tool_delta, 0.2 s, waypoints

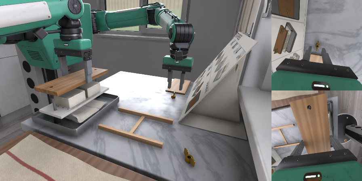R -194 178 527, 1 100 0, -90 1 43, 90. L 167 254 646, 0 100 0, -91 0 40, 36. Base. Camera 1089, 0 39 92, 100 -1 0

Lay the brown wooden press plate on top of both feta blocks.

R500501515500500500490 L500500500
